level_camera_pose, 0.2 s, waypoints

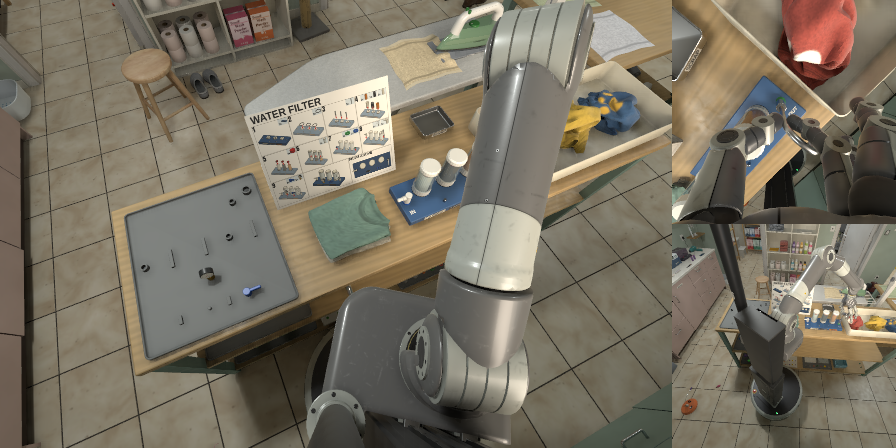R 503 724 622, 12 99 8, 87 -6 -48, 3, tips 0 -13 176, 30 94 176, 0 13 178, -30 95 176. Base. Head 12 64. Camera 890, 0 90 44, 100 0 0
R626681405512599508587494452003t500500500i500500500m500500500r500500500 B500500500 E500500

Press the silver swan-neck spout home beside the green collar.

R626685405513599508587493452000t500514493i500501500m500478489 B501500500
